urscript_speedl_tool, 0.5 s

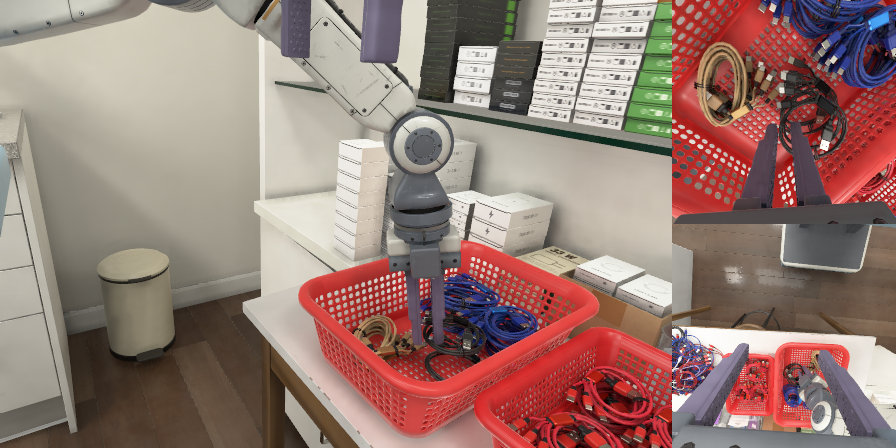R -3 -10 274, 0 100 0, -54 0 84, 80. L 132 319 467, 17 99 -2, 98 -17 -9, 14. Camera 392, 2 36 93, 100 -5 0

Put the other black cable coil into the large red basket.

speedl(in_tool([0.000, 0.000, 0.000, 0.00, 0.00, 0.00]), a=5) # right
rq_move(0) # right
speedl(in_tool([0.000, -0.002, 0.025, 0.00, 0.00, 0.00]), a=5) # left
rq_move(224) # left
